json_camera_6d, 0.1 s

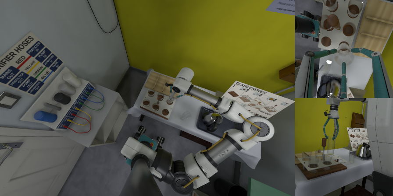R 211 -17 851, 0 36 93, 64 -72 27, 56, tips 0 -33 199, 31 17 199, -29 17 199. Base. Camera 994, 0 -36 -93
{"arm": {"position": [0.211, -0.017, 0.851], "rotation": [-0.765, -0.600, 0.235, 0.644, -0.715, 0.272], "gripper": 0.056, "thumb": [0.000, -0.033, 0.199], "index": [0.031, 0.017, 0.199], "middle": [-0.029, 0.017, 0.199]}, "base": [0.000, 0.000, 0.000]}

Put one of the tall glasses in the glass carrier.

{"arm": {"position": [0.211, -0.006, 0.874], "rotation": [-0.765, -0.599, 0.235, 0.644, -0.715, 0.272], "gripper": 0.041, "thumb": [0.000, -0.021, 0.196], "index": [0.012, 0.007, 0.195], "middle": [-0.012, 0.007, 0.195]}, "base": [0.000, 0.000, 0.000]}
